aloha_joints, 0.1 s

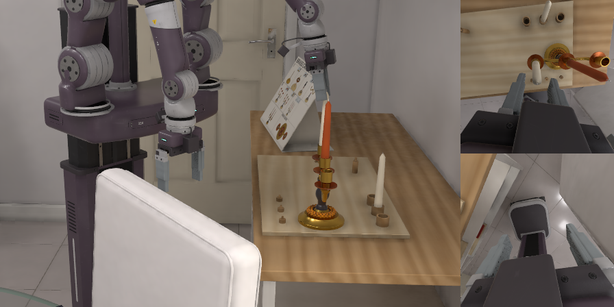R joints -14 7 42 114 0 17 14, 327 -123 196, 0 0 -100, 0 -100 0, 94. L joints 26 -3 28 111 0 32 1, 374 344 334, 19 9 -98, 45 -89 0, 40. Torso joints 811. Base. Camera 1423 -1092 751, -66 68 -32, 71 70 2
[0.457, -0.056, 0.490, 1.932, -0.005, 0.566, 0.015, 0.42, -0.241, 0.130, 0.729, 1.990, 0.000, 0.294, 0.241, 1.00, 0.811, 0.000, 0.000, 0.000]

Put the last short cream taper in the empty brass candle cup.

[0.457, 0.089, 0.465, 1.780, -0.004, 0.600, 0.015, 0.42, -0.242, 0.131, 0.729, 1.988, 0.000, 0.295, 0.242, 1.00, 0.811, 0.000, 0.000, 0.000]
